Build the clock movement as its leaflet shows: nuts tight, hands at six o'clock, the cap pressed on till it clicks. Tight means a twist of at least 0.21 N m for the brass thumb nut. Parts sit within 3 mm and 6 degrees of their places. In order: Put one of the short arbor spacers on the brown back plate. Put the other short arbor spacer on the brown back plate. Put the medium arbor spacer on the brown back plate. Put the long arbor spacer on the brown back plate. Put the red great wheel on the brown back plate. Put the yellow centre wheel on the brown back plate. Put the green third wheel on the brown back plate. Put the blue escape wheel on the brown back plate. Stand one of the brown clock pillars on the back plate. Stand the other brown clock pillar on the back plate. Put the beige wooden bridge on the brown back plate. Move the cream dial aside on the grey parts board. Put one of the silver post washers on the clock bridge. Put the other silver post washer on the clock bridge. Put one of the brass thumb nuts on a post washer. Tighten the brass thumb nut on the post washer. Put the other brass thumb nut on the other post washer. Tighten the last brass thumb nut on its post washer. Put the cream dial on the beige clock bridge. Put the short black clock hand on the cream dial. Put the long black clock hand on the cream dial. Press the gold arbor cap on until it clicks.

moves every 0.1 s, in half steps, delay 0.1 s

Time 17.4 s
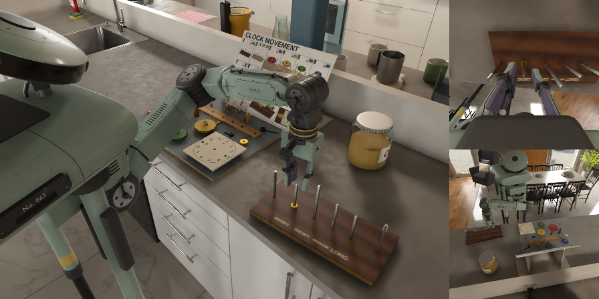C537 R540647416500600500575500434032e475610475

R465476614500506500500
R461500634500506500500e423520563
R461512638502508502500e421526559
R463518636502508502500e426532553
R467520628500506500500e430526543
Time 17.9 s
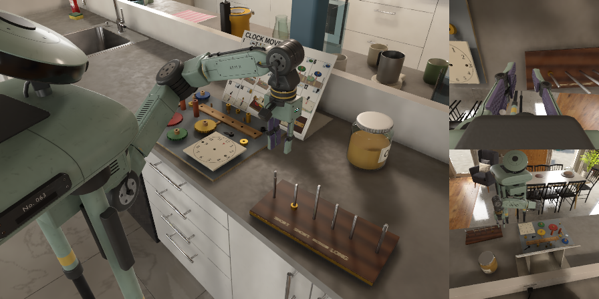C537 R531641446501600500571499429032e458612488

R467520624500506500500e422504531
R465518624502506502500e428502523
R465520624502508502500e440514521
R467526628502508500500e438504515
R465526630502506500500e442500511
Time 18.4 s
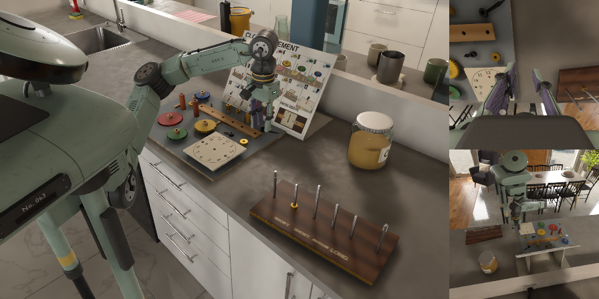C537 R522646480500600499566499425032e439617497

R463522632502506500500e454510512
R467522628500506500500e472522512
R469524630502506500500e480522510
R471526628502508500500e492522508
R473528622502508500500e500518506
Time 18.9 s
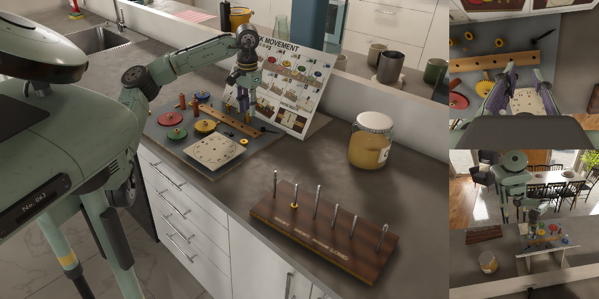C537 R513652514500600499561499421032e428620500

R477532618502506500500e508518504
R481534606502506500500e514516502
R485540578
R490546552504502500500
R496538526504502500500
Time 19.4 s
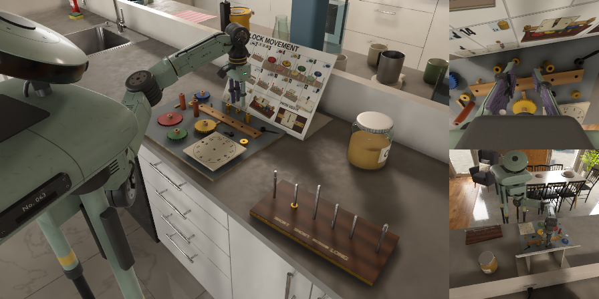C537 R506661543500600498556499417032e431625502

R500522508
R502512500
R502506500
hold
R500498500
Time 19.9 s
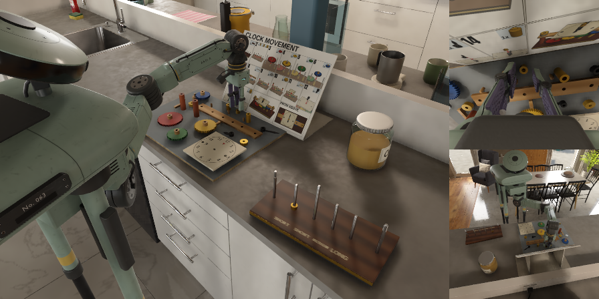C537 R506667546500600500555500417032e430629502

hold
hold
hold
R500506500
R502512502
R502518502
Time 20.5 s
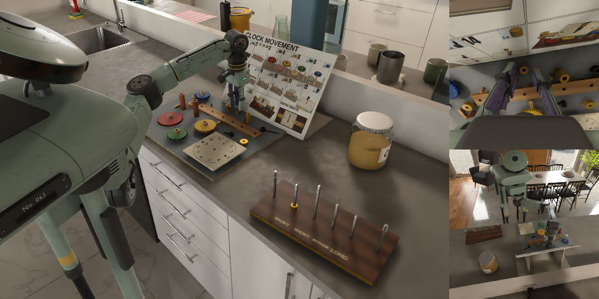C537 R506667547500600500555500417032e430629503

R500518500
R500514500
R500508500
hold
hold
